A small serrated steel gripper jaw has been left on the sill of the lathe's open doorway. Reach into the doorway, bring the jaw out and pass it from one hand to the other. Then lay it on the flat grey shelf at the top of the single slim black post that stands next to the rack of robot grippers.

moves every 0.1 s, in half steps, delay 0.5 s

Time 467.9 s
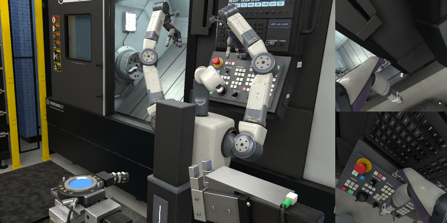C514 R585517627500600500568500574096t515488623i521606624m504606625r487607622l472604602e602523556 L511508696500600500432500426096t515512623i521394624m504394625r487393622l472396602e478528640

hold
E507499
E524495
E550490
E579484
E606479
E631474
E650471
E664468
E671466
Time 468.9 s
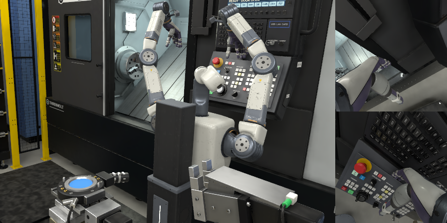C514 R585517627500600500568500574096t515488623i521606624m504606625r487607622l472604602e602523556 L511508696500600500432500426096t515512623i521394624m504394625r487393622l472396602e478528640

E670466
E663468
E649471
E628475
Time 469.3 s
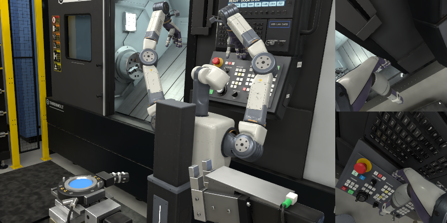C514 R585517627500600500568500574096t515488623i521606624m504606625r487607622l472604602e602523556 L511508696500600500432500426096t515512623i521394624m504394625r487393622l472396602e478528640

E604479
E575485
E544491
hold
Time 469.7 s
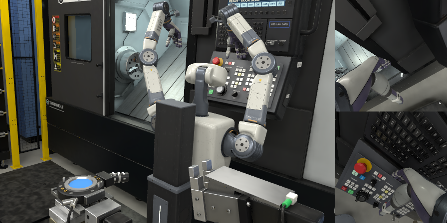C514 R585517627500600500568500574096t515488623i521606624m504606625r487607622l472604602e602523556 L511508696500600500432500426096t515512623i521394624m504394625r487393622l472396602e478528640

hold
hold
hold
hold
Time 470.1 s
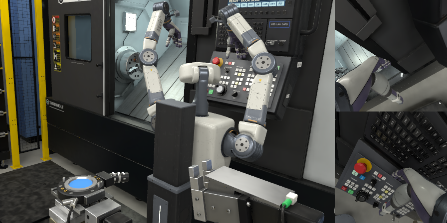C514 R585517627500600500568500574096t515488623i521606624m504606625r487607622l472604602e602523556 L511508696500600500432500426096t515512623i521394624m504394625r487393622l472396602e478528640

hold
E499500
E490500
E472498
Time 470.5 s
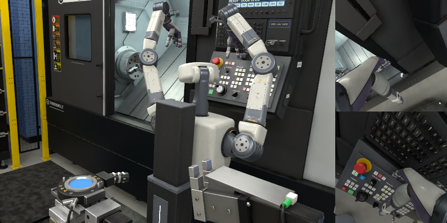C514 R585517627500600500568500574096t515488623i521606624m504606625r487607622l472604602e602523556 L511508696500600500432500426096t515512623i521394624m504394625r487393622l472396602e478528640

E447497
E421495
E396494
E373492
E353491
E338490
E327489
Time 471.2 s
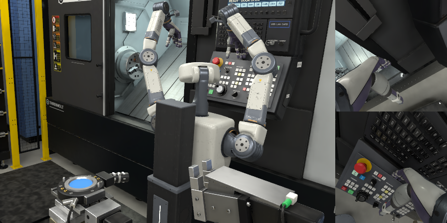C514 R585517627500600500568500574096t515488623i521606624m504606625r487607622l472604602e602523556 L511508696500600500432500426096t515512623i521394624m504394625r487393622l472396602e478528640

E320489
E319489
E321489
E329490
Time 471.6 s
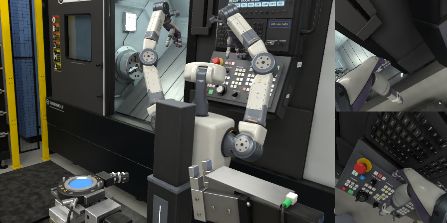C514 R585517627500600500568500574096t515488623i521606624m504606625r487607622l472604602e602523556 L511508696500600500432500426096t515512623i521394624m504394625r487393622l472396602e478528640

E341490
E357491
E376492
E399494
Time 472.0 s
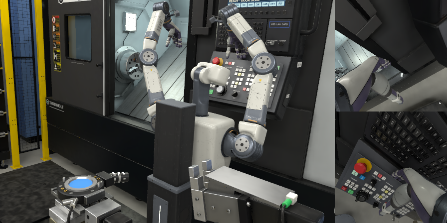C514 R585517627500600500568500574096t515488623i521606624m504606625r487607622l472604602e602523556 L511508696500600500432500426096t515512623i521394624m504394625r487393622l472396602e478528640

E426496
E454497
hold
hold
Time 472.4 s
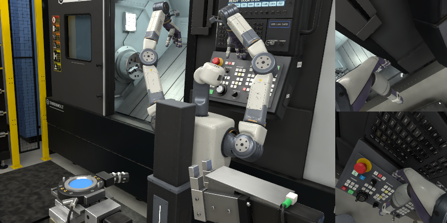C514 R585517627500600500568500574096t515488623i521606624m504606625r487607622l472604602e602523556 L511508696500600500432500426096t515512623i521394624m504394625r487393622l472396602e478528640

hold
hold
hold
hold
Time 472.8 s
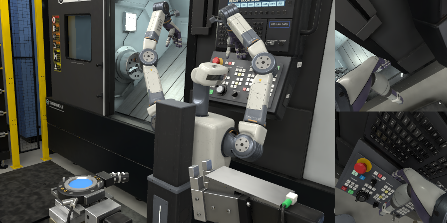C514 R585517627500600500568500574096t515488623i521606624m504606625r487607622l472604602e602523556 L511508696500600500432500426096t515512623i521394624m504394625r487393622l472396602e478528640

hold
E506501
E519501
E539502
E562503
E585504
E608506
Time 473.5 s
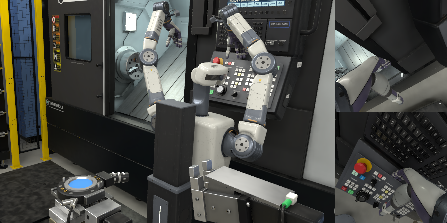C514 R585517627500600500568500574096t515488623i521606624m504606625r487607622l472604602e602523556 L511508696500600500432500426096t515512623i521394624m504394625r487393622l472396602e478528640

E627507
E645507
E659508
E671508
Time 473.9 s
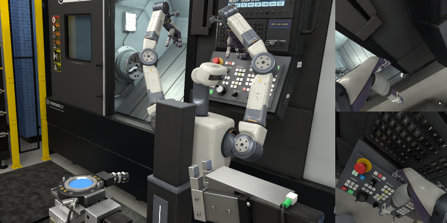C514 R585517627500600500568500574096t515488623i521606624m504606625r487607622l472604602e602523556 L511508696500600500432500426096t515512623i521394624m504394625r487393622l472396602e478528640

E680509
E686509
E688510
E686509
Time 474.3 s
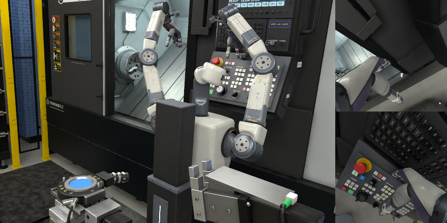C514 R585517627500600500568500574096t515488623i521606624m504606625r487607622l472604602e602523556 L511508696500600500432500426096t515512623i521394624m504394625r487393622l472396602e478528640

E681509
E673509
E661508
E646507
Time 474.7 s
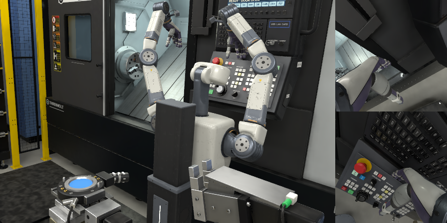C514 R585517627500600500568500574096t515488623i521606624m504606625r487607622l472604602e602523556 L511508696500600500432500426096t515512623i521394624m504394625r487393622l472396602e478528640

E629506
E609506
E587505
E564503
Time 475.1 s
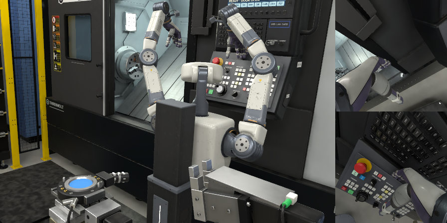C514 R585517627500600500568500574096t515488623i521606624m504606625r487607622l472604602e602523556 L511508696500600500432500426096t515512623i521394624m504394625r487393622l472396602e478528640

E540502
hold
hold
hold
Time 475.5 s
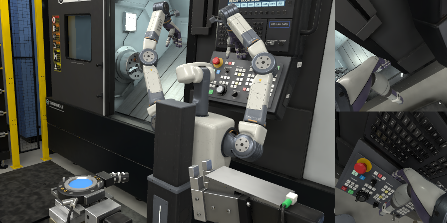C514 R585517627500600500568500574096t515488623i521606624m504606625r487607622l472604602e602523556 L511508696500600500432500426096t515512623i521394624m504394625r487393622l472396602e478528640

hold
hold
hold
R489498482
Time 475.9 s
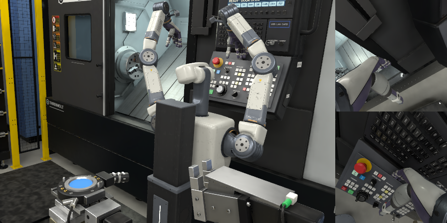C514 R585517627500600500568500574096t515488623i521606624m504606625r487607622l472604602e602523556 L511508696500600500432500426096t515512623i521394624m504394625r487393622l472396602e478528640

R480494462e499486466
R473488444e493478446
R469484433e485476440
R468480429e481478436
R469480430e477480437
R473486441e478486447
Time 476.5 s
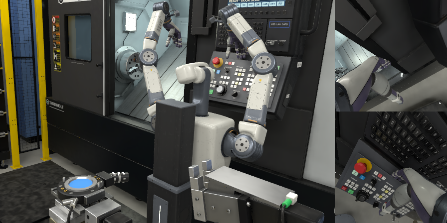C514 R583517625500600500568500574096t515488623i521606624m504606625r487607622l472604602e602522553 L511509696500600500432500426096t515512623i521394624m504394625r487393622l472396602e478528640

R476492453e483490457
R485496475e488494475
R494498492
hold
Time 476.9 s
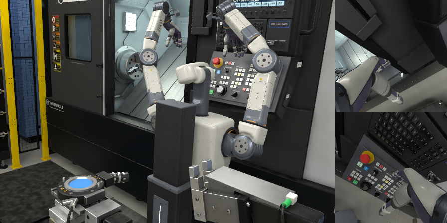C514 R577514611500600501568499574096t515488623i521606624m504606625r487607622l472604602e598518540 L511508696500600500432500426096t515512623i521394624m504394625r487393622l472396602e478528640

hold
hold
B500500502
B500500509
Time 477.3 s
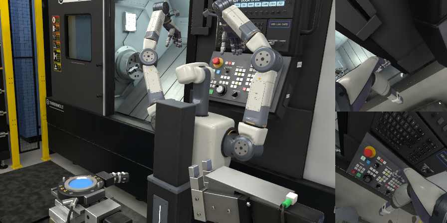C514 R573512603500600500568500574096t515488623i521606624m504606625r487607622l472604602e596516534 L511508696500600500432500426096t515512623i521394624m504394625r487393622l472396602e478528640

B500500520
B500500531
B500500541
B500500550
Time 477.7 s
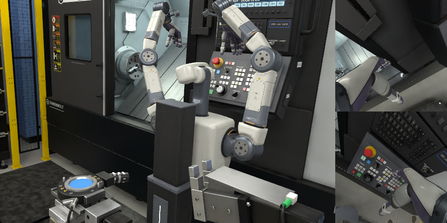C514 R573512603500600500568500574096t515488623i521606624m504606625r487607622l472604602e596516534 L511509696500600500432500426096t515512623i521394624m504394625r487393622l472396602e478528640

B500500559
B500500566
B500500571
B500500575
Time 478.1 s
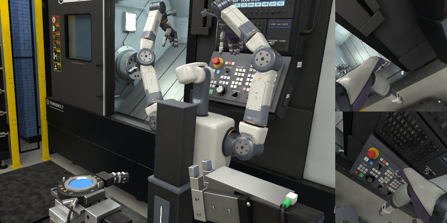C514 R570512606500600500562500578096t515488623i521606624m504606625r487607622l472604602e597516540 L501508695500600500438500422096t515512623i521394624m504394625r487393622l472396602e470528635

B500500579
B500500581
B500500583
B500500580
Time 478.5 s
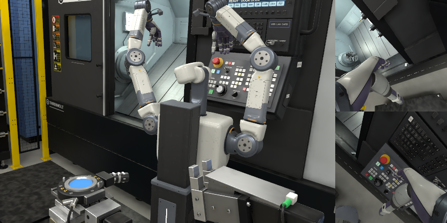C514 R559512612500600500548500588096t515488623i521606624m504606625r487607622l472604602e597516553 L476508687500600500452500412096t515512623i521394624m504394625r487393622l472396602e455528622

B500500578
B500500574
B500500569
B500500563
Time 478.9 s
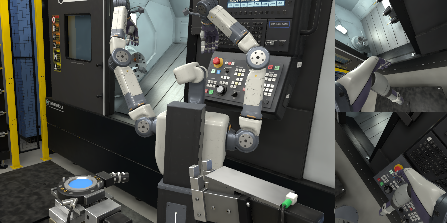C514 R543512617500600500526500597096t515488623i521606624m504606625r487607622l472604602e594516569 L445509671500600500474500403096t515512623i521394624m504394625r487393622l472396602e440528602

B500500555
B500500547
B500500537
B500500527
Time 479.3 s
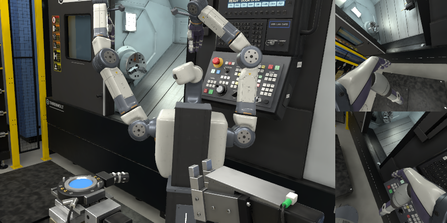C514 R527512618500600500503500600096t515488623i521606624m504606625r487607622l472604602e588516582 L419509648500600500497500400096t515512623i521394624m504394625r487393622l472396602e430528581

B500500516
B500500507
hold
hold
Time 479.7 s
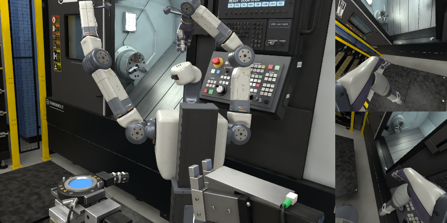C514 R516512617500600500487500599096t515488623i521606624m504606625r487607622l472604602e583516590 L405508629500600500513500401096t515512623i521394624m504394625r487393622l472396602e426528566

hold
hold
hold
B500500504
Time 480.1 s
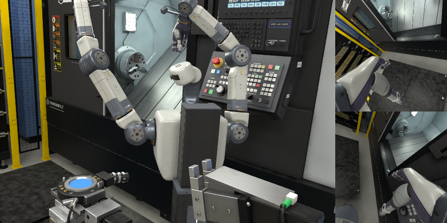C514 R513512616500600500483500599096t515488623i521606624m504606625r487607622l472604602e582516592 L402508624500600500517500401096t515512623i521394624m504394625r487393622l472396602e426528563

B500500513
B500500526
B500500538
B500500550
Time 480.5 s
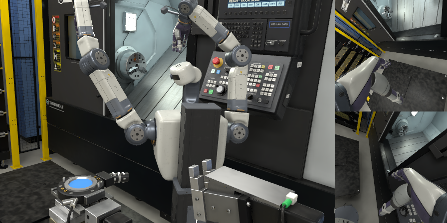C514 R514512616500600500483500599096t515488623i521606624m504606625r487607622l472604602e582516592 L402508624500600500517500401096t515512623i521394624m504394625r487393622l472396602e426528563

B500500560
B500500568
B500500573
B500500577
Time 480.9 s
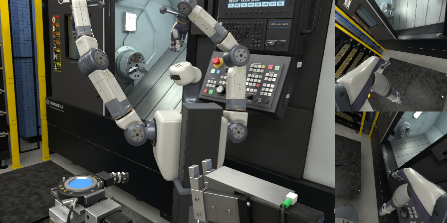C514 R509512615500600500477500597096t515488623i521606624m504606625r487607622l472604602e579516595 L397508616500600500523500403096t515512623i521394624m504394625r487393622l472396602e425528556

B500500578
B500500577
B500500573
B500500567
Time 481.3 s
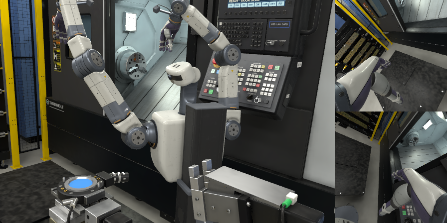C514 R497512610500600500458500591096t515488623i521606624m504606625r487607622l472604602e569516604 L387509588500600500542500409096t515512623i521394624m504394625r487393622l472396602e426528535

B500500559
B500500548
B500500537
B500500525
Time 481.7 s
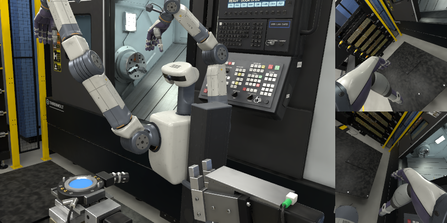C514 R484512600500600500439500579096t515488623i521606624m504606625r487607622l472604602e555516611 L381509555500600500561500421096t515512623i521394624m504394625r487393622l472396602e431528512

B500500512
hold
hold
hold
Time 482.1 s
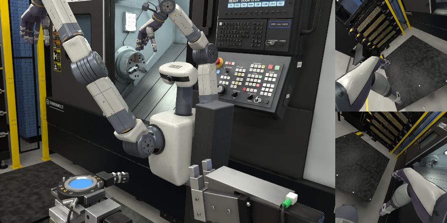C514 R477512593500600500428500569096t515488623i521606624m504606625r487607622l472604602e546516614 L382508533500600500572500431096t515512623i521394624m504394625r487393622l472396602e438528498

hold
hold
E497500
E484501
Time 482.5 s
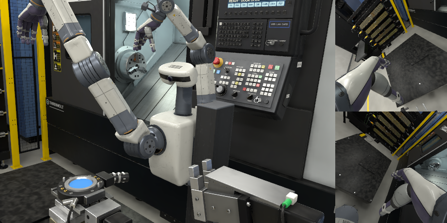C514 R476512592500600500426500568096t515488623i521606624m504606625r487607622l472604602e544516614 L383508530500600500574500432096t515512623i521394624m504394625r487393622l472396602e439528496

E463502
E436503
E408504
E383505
E362506
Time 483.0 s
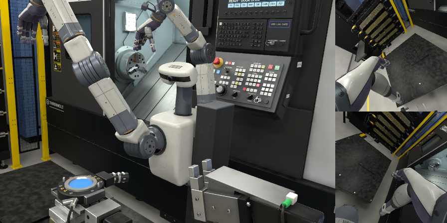C514 R476512592500600500426500568096t515488623i521606624m504606625r487607622l472604602e544516614 L383508530500600500574500432096t515512623i521394624m504394625r487393622l472396602e439528496

E345507
E332508
E324508
E323508
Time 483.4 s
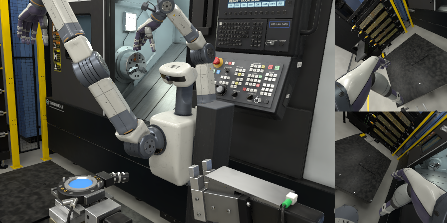C514 R476512592500600500426500568096t515488623i521606624m504606625r487607622l472604602e544516614 L383508530500600500574500432096t515512623i521394624m504394625r487393622l472396602e439528496

E326508
E337507
E351507
E370506
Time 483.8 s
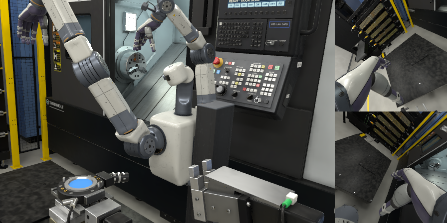C514 R476512592500600500426500568096t515488623i521606624m504606625r487607622l472604602e544516614 L383508530500600500574500432096t515512623i521394624m504394625r487393622l472396602e439528496

E392505
E419503
E448502
hold
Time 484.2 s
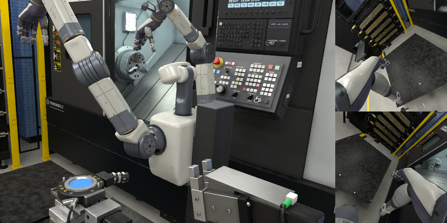C514 R476512592500600500426500568096t515488623i521606624m504606625r487607622l472604602e544516614 L383508530500600500574500432096t515512623i521394624m504394625r487393622l472396602e439528496

hold
hold
hold
hold
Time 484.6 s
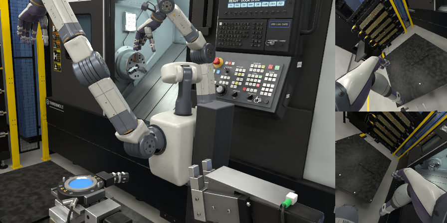C514 R476512592500600500426500568096t515488623i521606624m504606625r487607622l472604602e544516614 L383508530500600500574500432096t515512623i521394624m504394625r487393622l472396602e439528496

hold
hold
Rm500498500
Ri498500500m500481499r500489501l500498501
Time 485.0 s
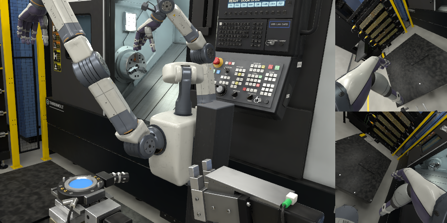C514 R476512592500600500426500568096t515488623i521606624m504606625r487607622l472604602e544516614 L383508530500600500574500432096t515512623i521394624m504394625r487393622l472396602e439528496

Ri496500500m500456485r500458494l502476507
Ri495500500m502445462r502437467l506446496
Rm502459456r503449447l507439468
Ri498500500m502482469r502477457l505461455
Rl501489465
Rm500499494r500500496l500501484
Rm500500495r500500498l500501494
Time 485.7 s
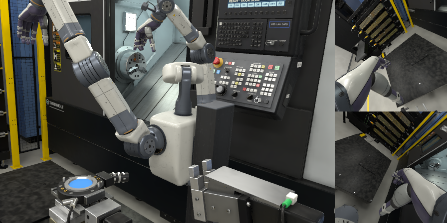C514 R476512592500600500426500568080t515488623i517606624m504561609r488563614l474577609e544516614 L383508530500600500574500432096t515512623i521394624m504394625r487393622l472396602e439528496

R481498506493500505500r500501495l501500497
R452494514480500514500r500501496
R429492523471500521500r500500498
R418492526467502524500r500500499
